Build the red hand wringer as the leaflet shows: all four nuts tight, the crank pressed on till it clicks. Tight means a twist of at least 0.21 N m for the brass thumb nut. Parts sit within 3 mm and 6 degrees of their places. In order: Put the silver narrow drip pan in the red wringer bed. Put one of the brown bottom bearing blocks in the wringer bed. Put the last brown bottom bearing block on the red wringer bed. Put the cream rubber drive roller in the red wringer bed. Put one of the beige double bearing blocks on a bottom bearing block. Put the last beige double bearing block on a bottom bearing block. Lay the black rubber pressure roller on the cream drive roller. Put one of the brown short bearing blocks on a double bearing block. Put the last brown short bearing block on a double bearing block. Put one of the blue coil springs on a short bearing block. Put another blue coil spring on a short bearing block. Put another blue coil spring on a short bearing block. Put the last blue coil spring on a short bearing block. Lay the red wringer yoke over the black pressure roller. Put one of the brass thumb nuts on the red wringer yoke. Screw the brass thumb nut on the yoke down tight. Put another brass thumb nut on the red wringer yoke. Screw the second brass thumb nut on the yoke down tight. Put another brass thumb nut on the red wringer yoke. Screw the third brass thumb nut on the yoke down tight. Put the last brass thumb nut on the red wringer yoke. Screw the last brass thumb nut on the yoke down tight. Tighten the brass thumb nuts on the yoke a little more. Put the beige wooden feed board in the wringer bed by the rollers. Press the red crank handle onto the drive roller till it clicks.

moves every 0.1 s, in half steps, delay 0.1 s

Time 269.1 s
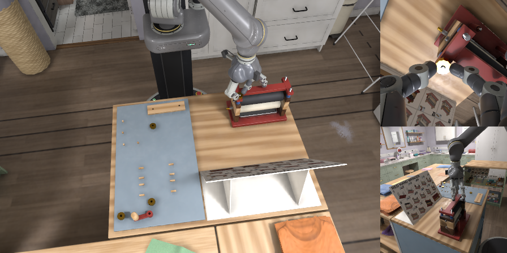C557 R538714424499600499582501557019t500477674i530600674m500520677r470600674e465597472

R500504500500602500500t500514495i500497501m500478491r500497501
R500506500500602500500t500510497i500499500m500486495r500499500
R496510500503602501500t500506499i500501499m500487495r500501499
R494510501502604499500t500503500i500501500m500491497r500501500e513498505
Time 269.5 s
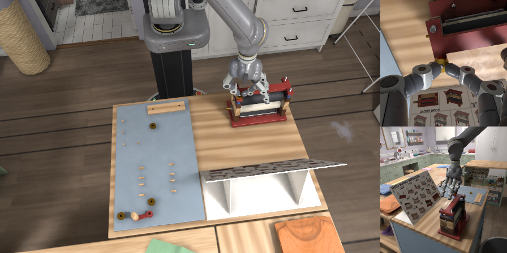C557 R539713423500600500598500480005t500484672i530596676m500512675r470595676e470595476

R496510500500604500500t500499501i500499501m500497499r500499501
R496512502500602500500t500497502m500500501
R497512503500602500500t500496502i500502499m500502501r500502499
R499512503502602499500t500495503i500507496m500503502r500507496
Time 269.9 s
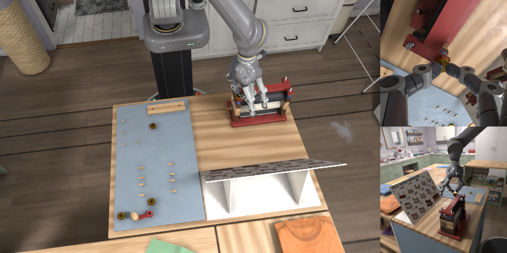C557 R538713422500600500554500416005t500484672i530596676m500513675r470596676e474594479

R500512504503602501500t500494503i500511494m500504502r500512494
R500512504501602502500i500513493m500505502r500513493
R500514504500602500500i500512493m500504501r500512493
R500514504500602500500t500496502i500510493m500502501r500510493
